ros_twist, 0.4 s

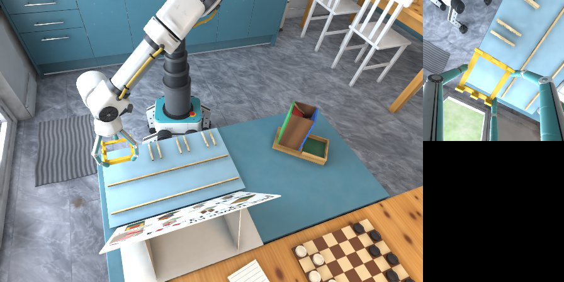R -183 -663 825, 0 -1 -100, 27 -96 0, 101, tips 0 -74 202, 40 26 199, -42 26 200. Base. Camera 47 -1192 1572, 10 61 -78, 99 -7 7

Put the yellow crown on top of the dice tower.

twist: {linear: {x: -0.003, y: 0.001, z: 0.064}, angular: {x: 0.00, y: 0.00, z: 0.00}}
gripper: {position: 0.086}
thumb: {thumb_x: 0.000, thumb_y: 0.000, thumb_z: 0.000}
index: {index_x: 0.000, index_y: 0.000, index_z: 0.000}
middle: {middle_x: 0.000, middle_y: 0.000, middle_z: 0.000}
cmd_vel: {linear: {x: 0.000, y: 0.000}, angular: {z: 0.000}}
